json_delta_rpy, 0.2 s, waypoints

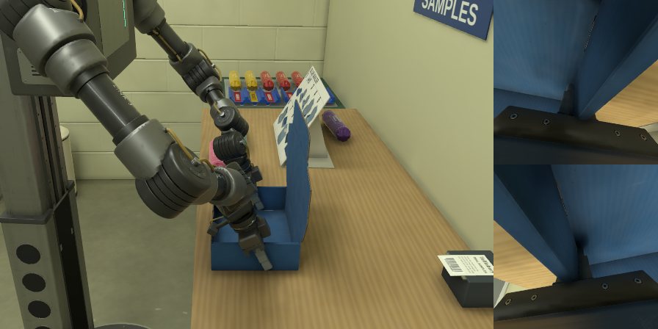R 490 -133 23, 43 3 -90, -7 100 0, 10. L 469 155 22, 44 4 -90, -7 100 0, 10. Base. Camera 456 -1122 757, -2 90 -43, 100 3 3

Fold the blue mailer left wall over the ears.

{"right": {"position": {"x": 2.0, "y": 0.5, "z": -7.2}, "rotation": {"roll": -0.1, "pitch": -1.2, "yaw": 0.1}, "grip": 0.08}, "left": {"position": {"x": 2.7, "y": -0.1, "z": -18.9}, "rotation": {"roll": -0.1, "pitch": -0.9, "yaw": -0.6}, "grip": 0.07}}
